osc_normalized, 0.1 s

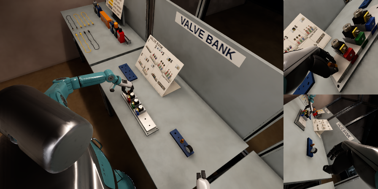R 481 -260 172, 50 18 -85, 45 78 44, 30, tips 15 24 125, 24 69 125, 6 69 125. L 457 460 47, 4 0 -100, -96 27 -4, 9, tips 21 -34 124, 26 -60 126, 5 -57 124. Base. Camera 182 -229 977, 30 53 -79, 87 -49 0

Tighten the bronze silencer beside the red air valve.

[0.000, 0.000, 0.000, 0.000, 0.000, 0.000, 0.37, 0.000, 0.000, 0.000, 0.000, 0.000, 0.000, 0.000, 0.000, 0.000, 0.003, -0.005, 0.000, -0.011, 0.003, 0.050, 1.00, 0.024, 0.087, 0.050, 0.013, -0.060, 0.030, 0.000, -0.031, 0.012, 0.000, 0.000, 0.000]
